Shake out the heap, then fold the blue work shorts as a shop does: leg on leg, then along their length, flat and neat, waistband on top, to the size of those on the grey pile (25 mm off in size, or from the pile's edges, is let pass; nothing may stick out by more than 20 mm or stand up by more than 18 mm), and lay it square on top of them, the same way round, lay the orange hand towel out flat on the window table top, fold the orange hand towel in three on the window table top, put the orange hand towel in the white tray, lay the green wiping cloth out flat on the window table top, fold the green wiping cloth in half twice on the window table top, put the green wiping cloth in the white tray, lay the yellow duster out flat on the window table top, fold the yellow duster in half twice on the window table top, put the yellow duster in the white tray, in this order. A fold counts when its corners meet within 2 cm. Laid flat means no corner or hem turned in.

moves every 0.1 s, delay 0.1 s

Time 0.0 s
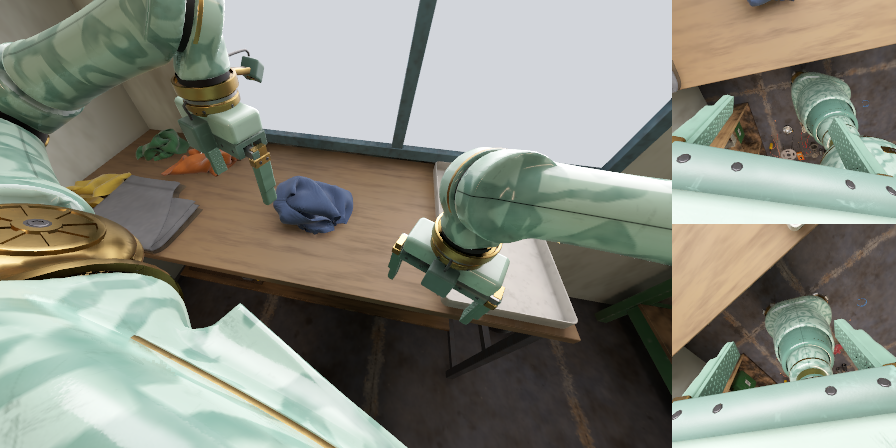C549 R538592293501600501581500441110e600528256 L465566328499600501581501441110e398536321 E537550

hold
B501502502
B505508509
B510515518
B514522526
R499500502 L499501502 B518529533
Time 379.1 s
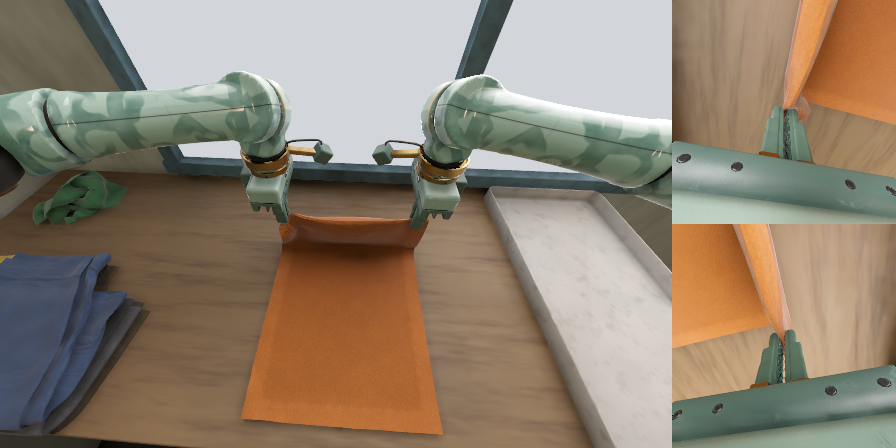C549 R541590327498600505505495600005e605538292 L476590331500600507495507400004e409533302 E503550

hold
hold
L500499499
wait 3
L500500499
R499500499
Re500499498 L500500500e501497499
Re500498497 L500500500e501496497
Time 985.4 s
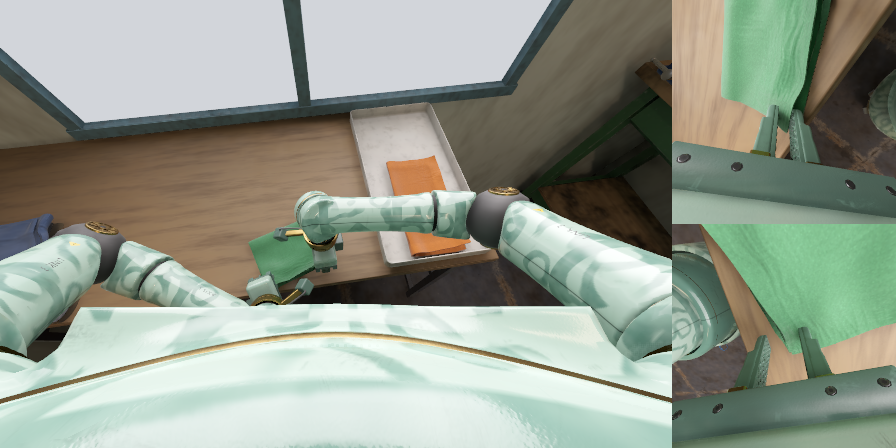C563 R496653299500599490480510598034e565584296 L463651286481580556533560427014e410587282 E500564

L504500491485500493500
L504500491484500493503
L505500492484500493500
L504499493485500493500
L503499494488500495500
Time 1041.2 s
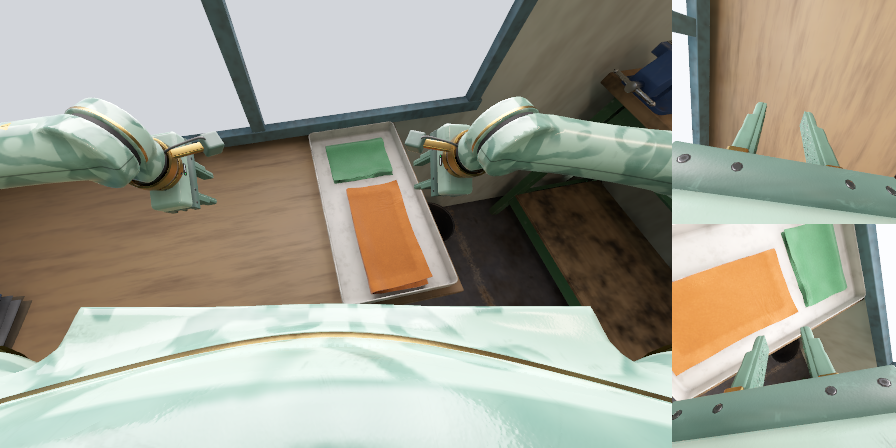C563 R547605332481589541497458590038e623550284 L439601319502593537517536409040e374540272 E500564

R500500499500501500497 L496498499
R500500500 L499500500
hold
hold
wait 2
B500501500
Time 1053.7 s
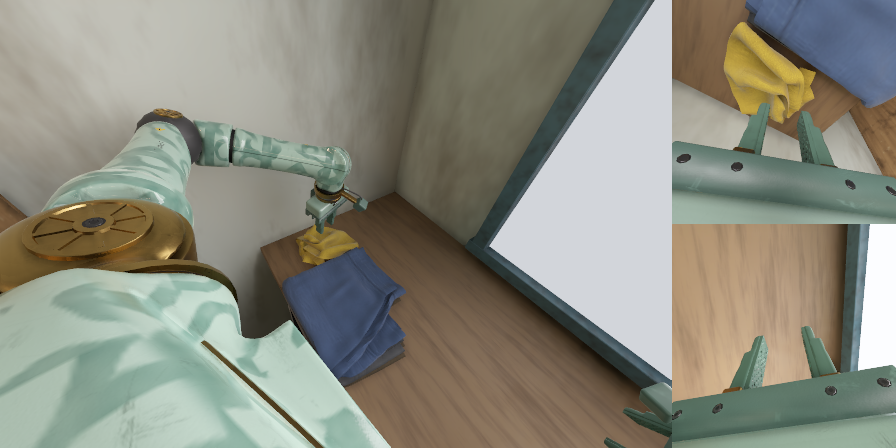C544 R603610262518589542566458562040e619556173 L493624374491599514434504425033e433547348 E548545

L500503504499519504500
L499503504500519505500e505498502
L498503504500518505497
L499502504499518504500
L499503503499519504500
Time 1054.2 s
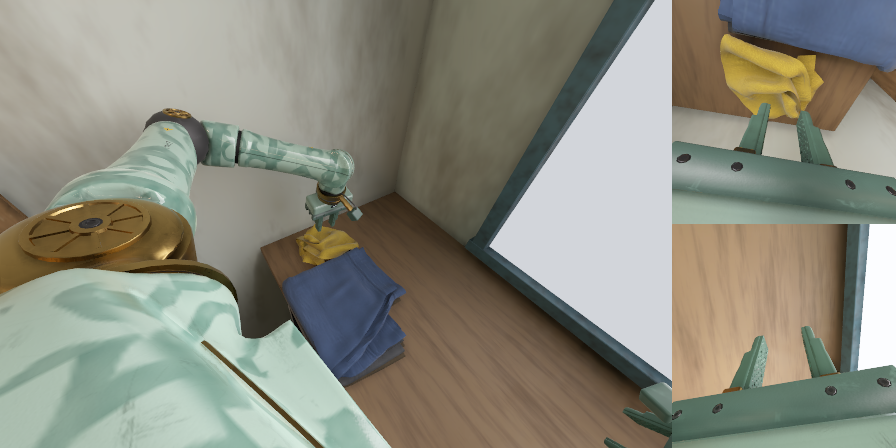C544 R603611262518589542566458562040e619556173 L493626377487598516412497452030e436547349 E548545

L500503504499519505500
L500503504500518505500
L500503504500518504500
L500504504499519504500
L501504505499519505503
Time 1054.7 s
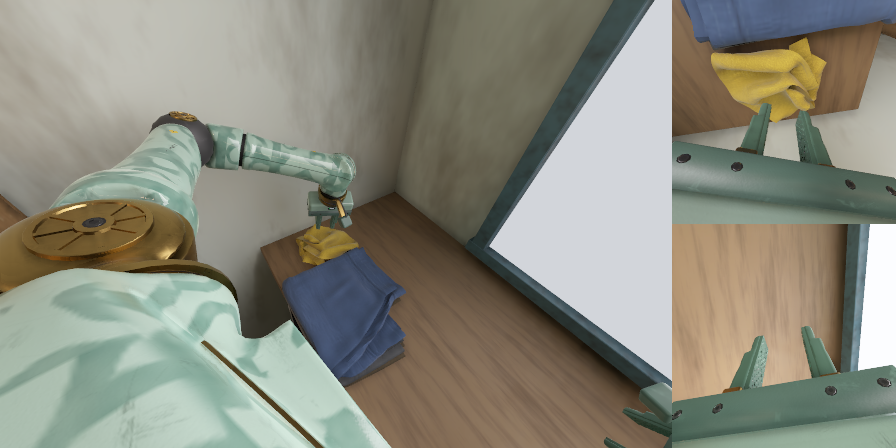C544 R603611262518589542566458562040e619556173 L493628379485597519402488485030e437548349 E548545

L501503505499519505497
L500503504499518504500
L500503504500518504500
L500503504500519504500
L500503504499519505500
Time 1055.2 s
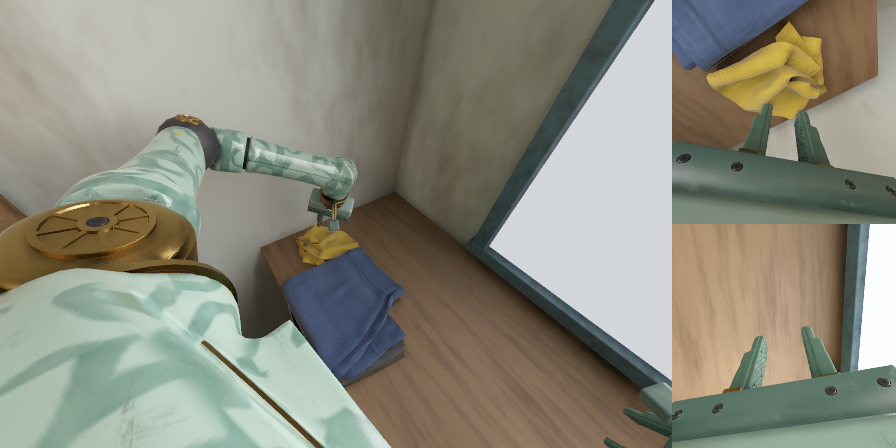C544 R603610262518589542566458562040e619556173 L494630382484596523404480520027e439549349 E548545

L498505505499518505500
L497508508500518506496
L495511513501517508500
L494515518502516509500
L492519520503516509500
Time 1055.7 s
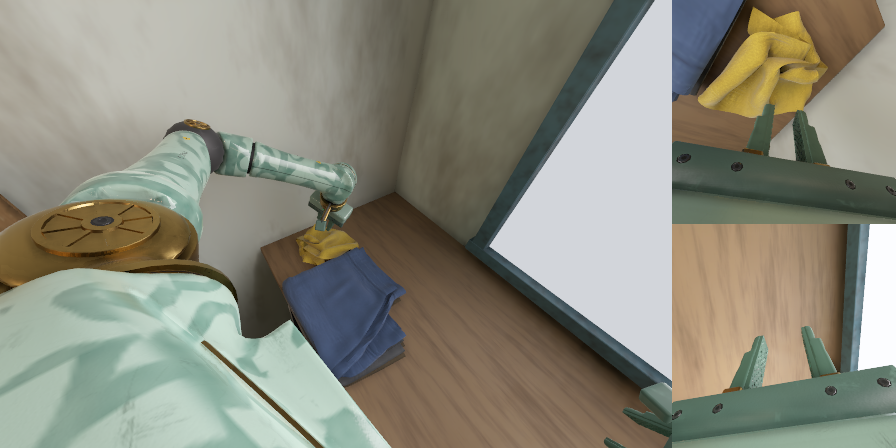C544 R603610262518589542566458562040e619556173 L492635387481594528419469550023e441551350 E548545

L491522520503517510500
L490521521503516510500
L491520522503516509497
L493516518503513508500
L495511512502509506500
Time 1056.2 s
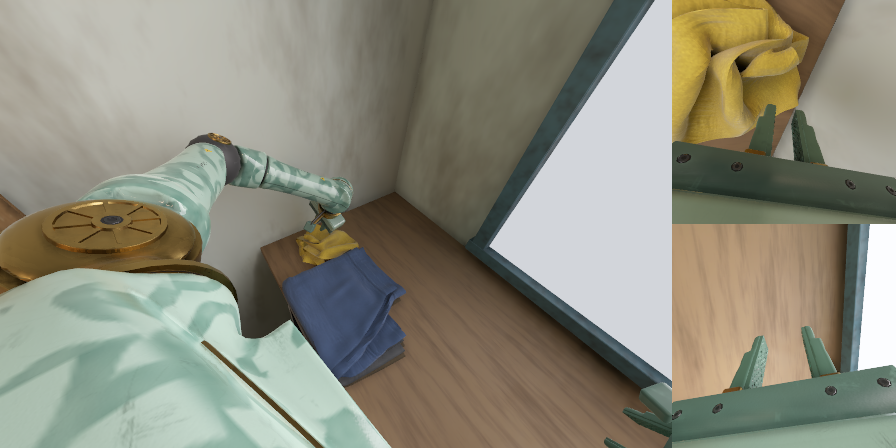C544 R603610262518589542566458562040e619556173 L487646398474589539444454569020e447557350 E548545

L498506505501505503500
hold
hold
hold
L499501500
L498503501
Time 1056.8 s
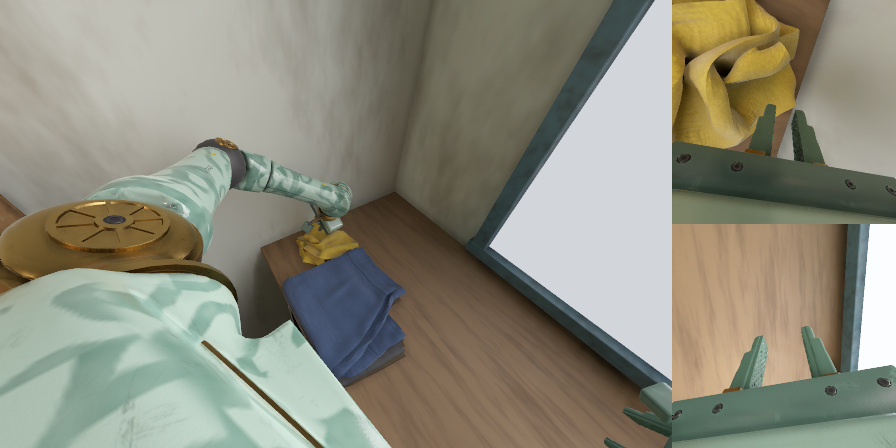C544 R603610262518589542566458562040e619556173 L487648400473587542451451572020e449559350 E548545

L497507503
L497509505e506502500
L497510505
L497510505
L497508503
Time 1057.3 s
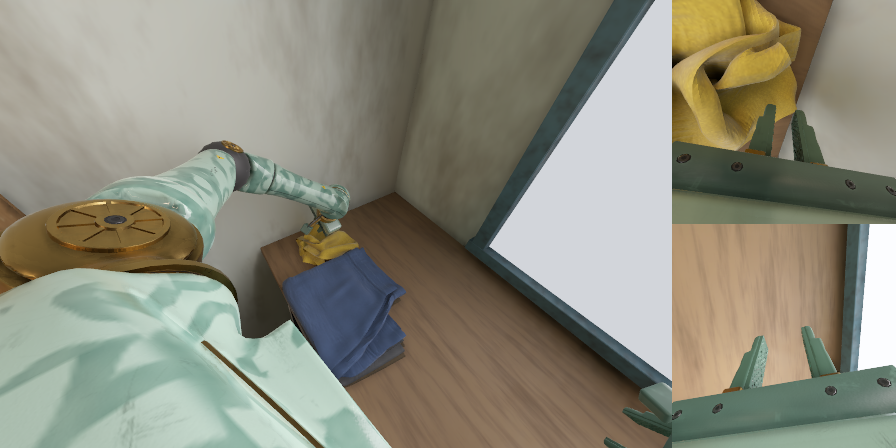C544 R603611262518589542566458562040e619556173 L485653402473587542450451571020e451561349 E548545

L499505502
hold
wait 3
L499500500
hold
L499501501
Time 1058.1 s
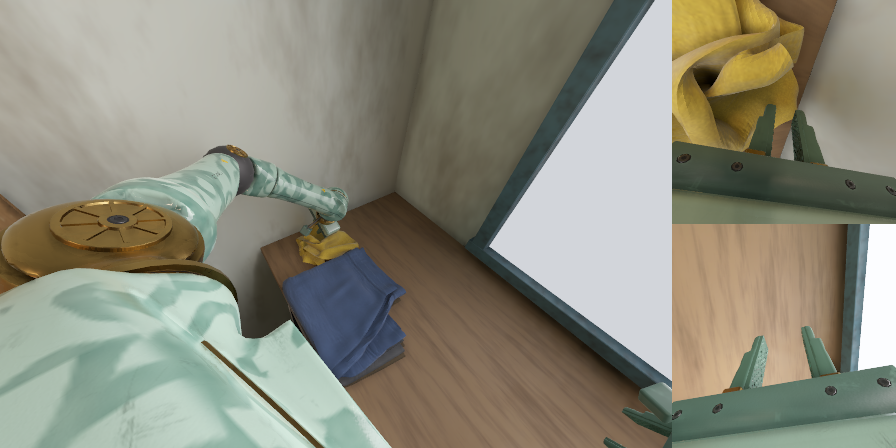C544 R603611262518589542566458562040e619556173 L485655403473587542451451571020e452562349 E548545

hold
hold
L500500500
L499501500
hold
hold
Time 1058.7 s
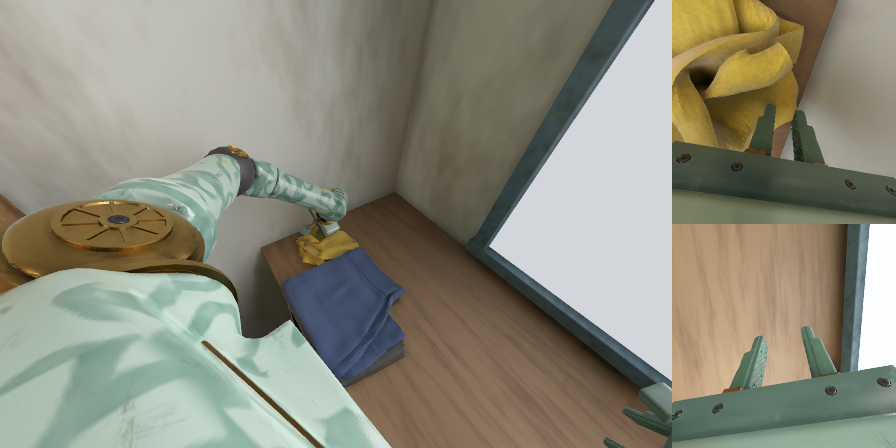C544 R603611262518589542566458562040e619556173 L484656404473587542451451571020e452563349 E548545

L500500500
L500501501
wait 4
L499500500
L499501500
hold
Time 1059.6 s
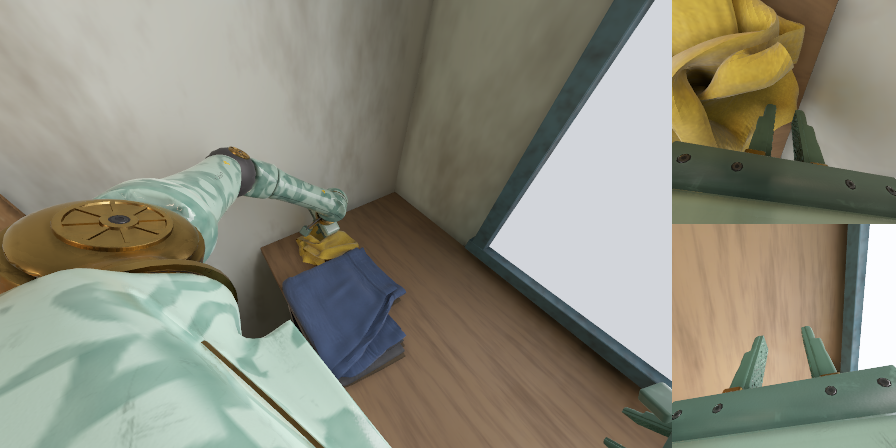C544 R603611262518589542566458562040e619556173 L484657404473587542451451572020e452563349 E548545

hold
L500500500
L500501500
L499501500
hold
hold
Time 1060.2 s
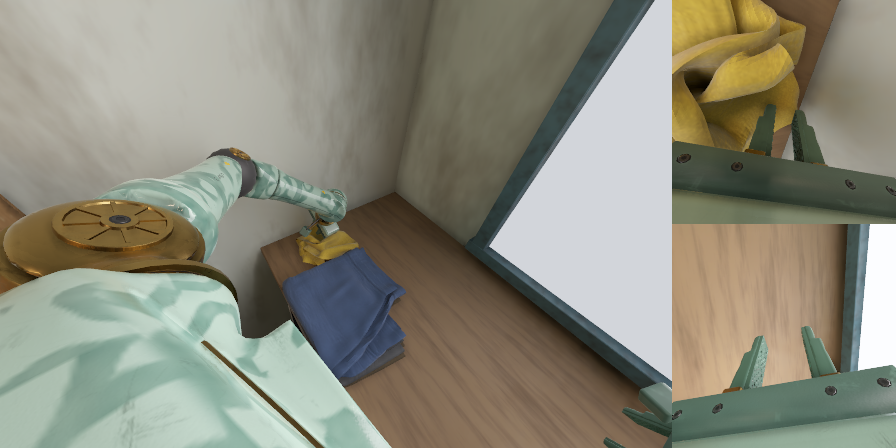C544 R603611262518589542566458562040e619556173 L484657404473587542450451571020e453564349 E548545

L500500500
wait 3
L500500500
hold
L499501500
hold
L499500501
L500500501
L500501500
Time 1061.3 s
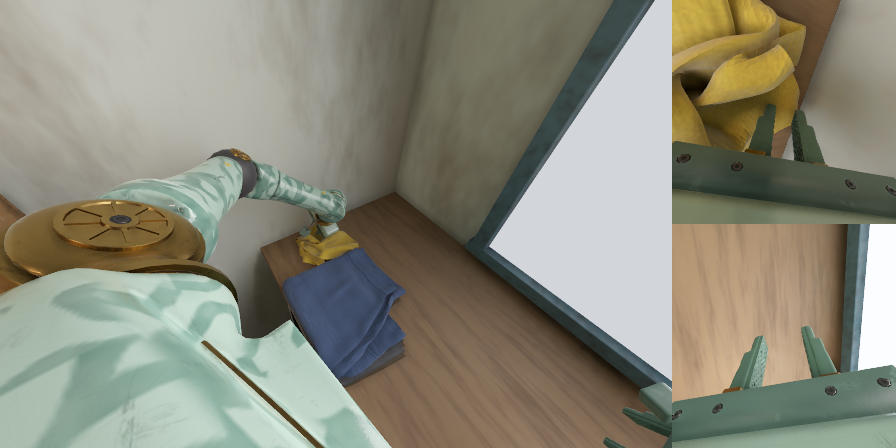C544 R603611262518589542566458562040e619556173 L484658405473587542451451571020e453564349 E548545

hold
L499500500
hold
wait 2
L500500499499500499504
L501500498
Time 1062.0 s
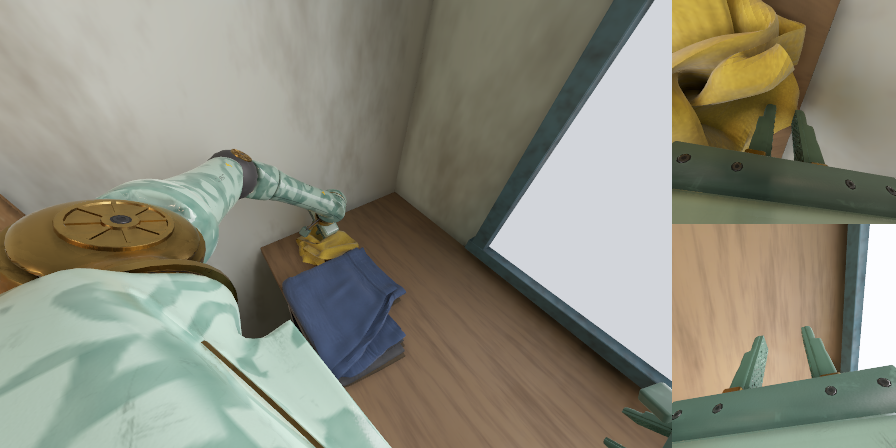C544 R603611262518589542566458562040e619556173 L484658405473587541451451572021e453564349 E548545

L503502496497500498500
L504502494495500497500
L505502493494500496504
L506503493494500496500
L505504493493500495506
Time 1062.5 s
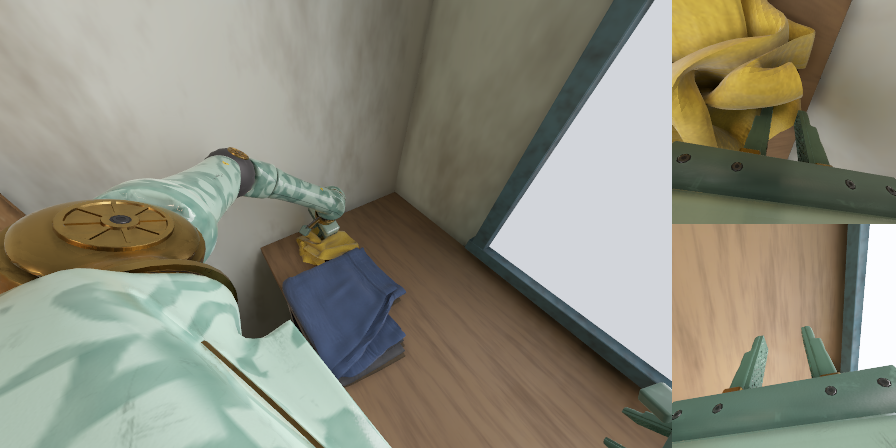C544 R603611262518589542566458562040e619556173 L486658403478591535448458575026e452563349 E548545

L506504492491500494500
L506505491489500493508
L506504491487500492500
L505504492488500493504
L505502494491500494500
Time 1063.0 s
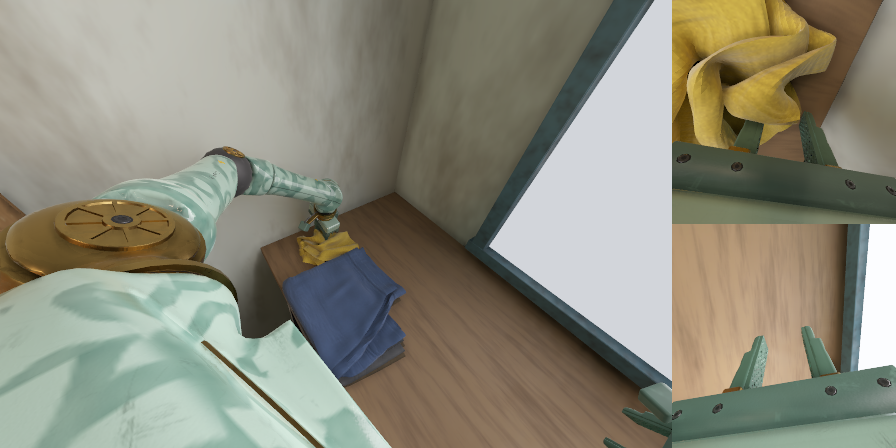C544 R603611262518589542566458562040e619556173 L489659399489598517445479581041e451563349 E548545

L504501496494500496500
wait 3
L499500500
L499501500
hold
L500502500
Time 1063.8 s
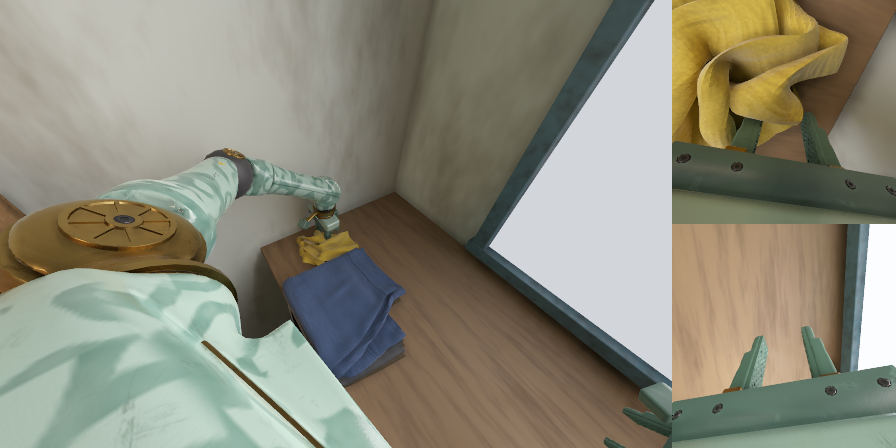C544 R603611262518589542566458562040e619556173 L490660397493599510444488582042e451564349 E548545

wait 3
L499501500
hold
hold
L500502499500500500495
hold
L501502498500500500495
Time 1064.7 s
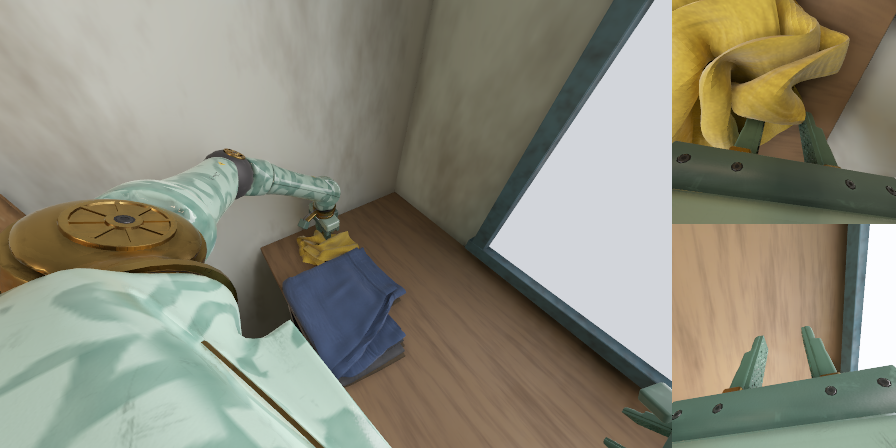C544 R603611262518589542566458562040e619556173 L490660397494599510444488582037e451564349 E548545

L501502498499500500500
L501502497499500499494
L502502497
L501501498499500500496
L502502497499500500500
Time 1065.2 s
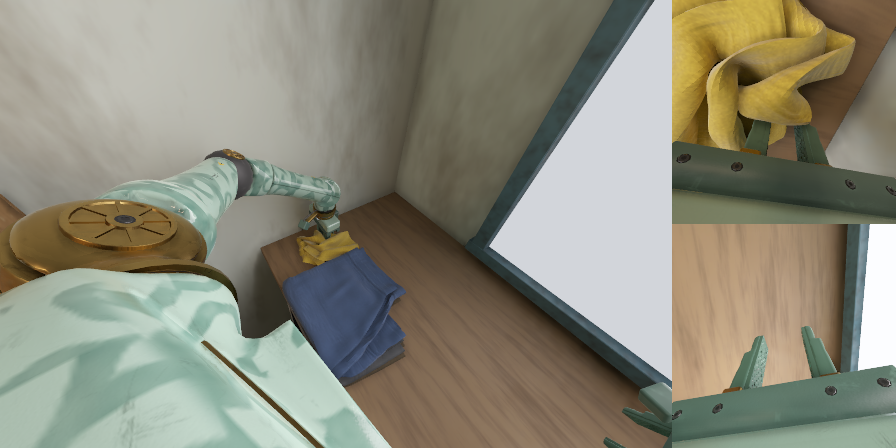C544 R603611262518589542566458562040e619556173 L491660396495599509444490582021e451564349 E548545

L502501498499500499495
L502502497
L501501498499500499495
L501502497
L501501497499500499497
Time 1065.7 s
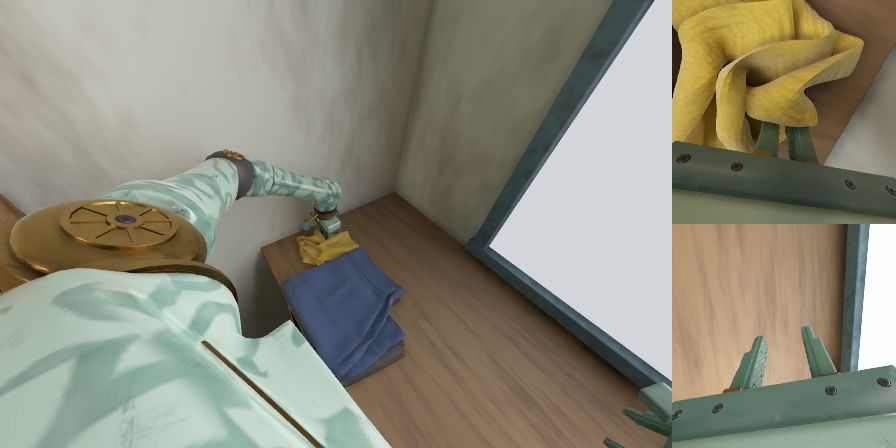C544 R603611262518589542566458562040e619556173 L492660395496600506444492582011e451564348 E548545

L502502497
L501501498499500500495
L501502497499500500500
L501502498
hold
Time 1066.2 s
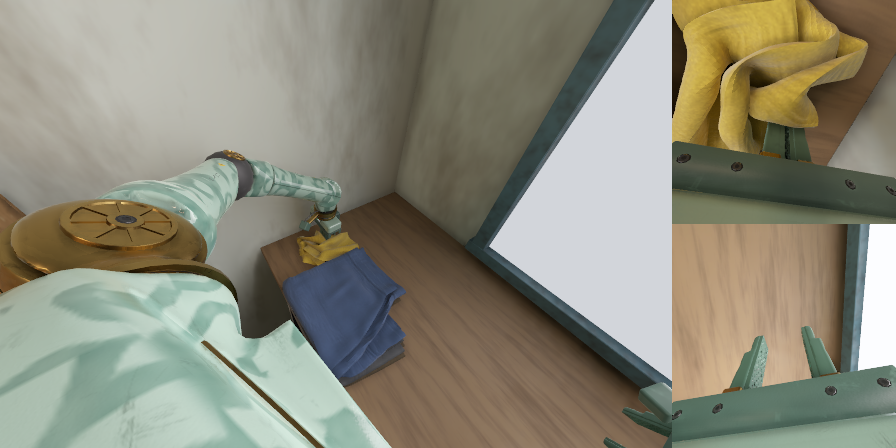C544 R603611262518589542566458562040e619556173 L492661394497600505444494582002e451565348 E548545

L501501499
hold
L501502498
hold
L500502499
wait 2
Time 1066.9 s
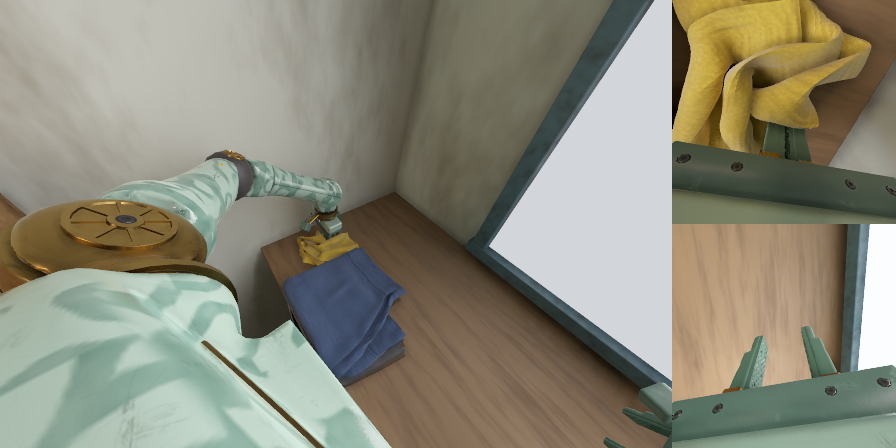C544 R603611262518589542566458562040e619556173 L492661393497600505443494582002e451565348 E548545

hold
L500502499
L501501499
hold
L501498498
L501495498
L501489499
L501485498501500501500
L501484498502501501500
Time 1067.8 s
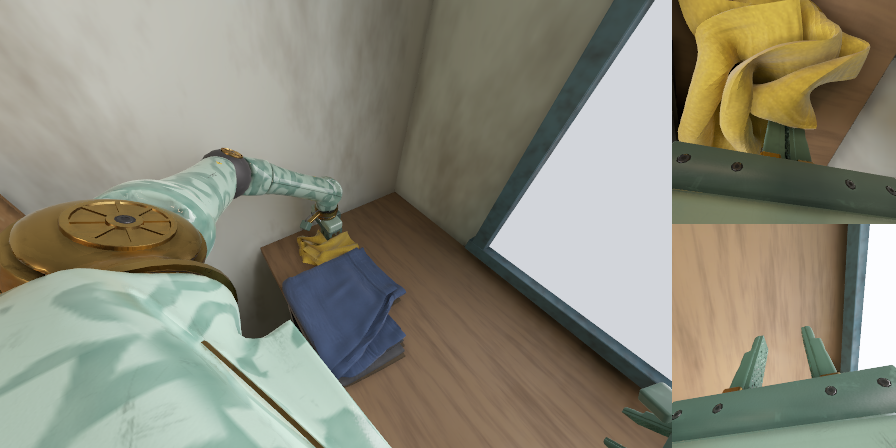C544 R603611262518589542566458562040e619556173 L493658393497600505444494582002e450563348 E548545

L501485498
L501487498501500501500
L500490499
hold
hold
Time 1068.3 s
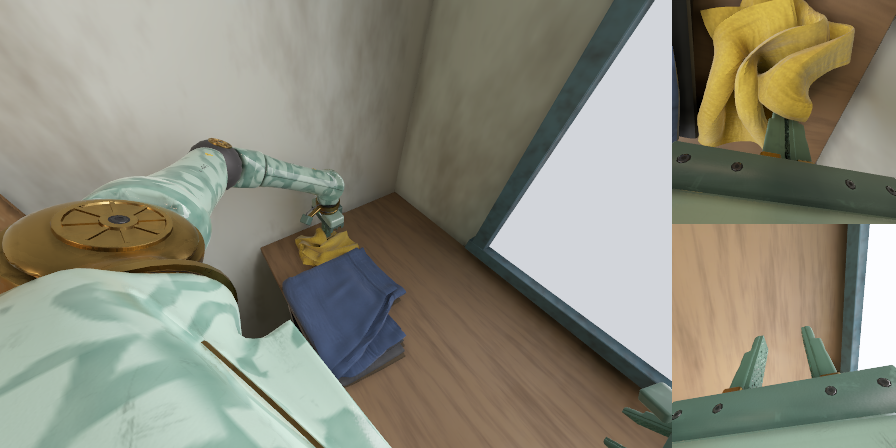C544 R603611262518589542566458562040e619556173 L493651392495600508444491582002e447559349 E548545

hold
hold
hold
hold
L500492498500499500500
L500483497500498499500
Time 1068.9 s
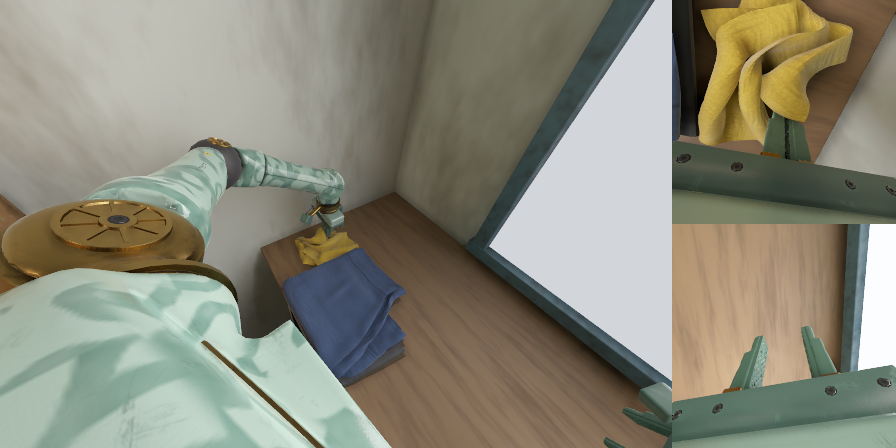C544 R603611262518589542566458562040e619556173 L494651392495600508444491582002e447559349 E548545

L500473497499498499500
L501466498498497499500
L502461498498497499500
L502461498498497499500
L502462497498496499500
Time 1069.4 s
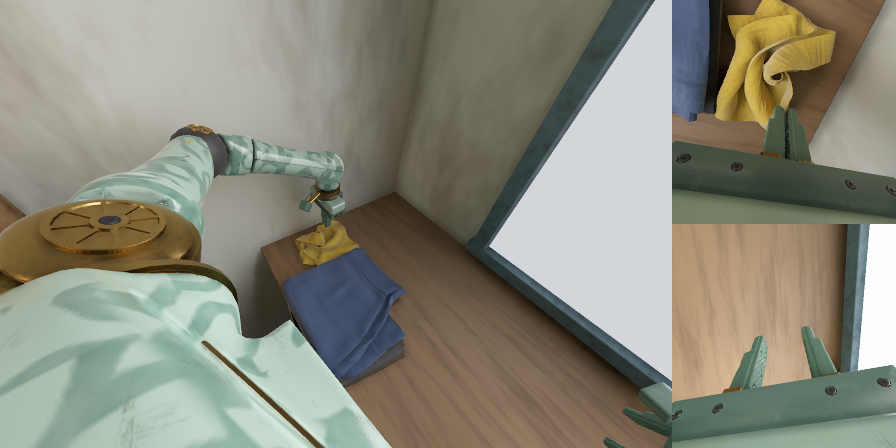C544 R603611262518589542566458562040e619556173 L494636391497600506440493580002e441553349 E548545

L502462496498496499500
L502461496499495499500
L502461496499493498500
L501462496499490496500
L500463495499488495500
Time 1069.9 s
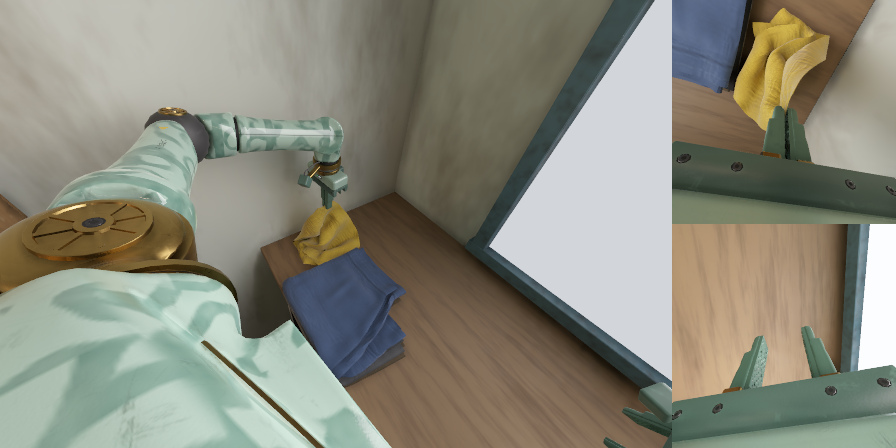C544 R603611262518589542566458562040e619556173 L495616389499600504433496574002e436546349 E548545

L499462494500486494500
L499461493500486494500
L499461493500486494500
L499462494500486494500
L501465496501486494500
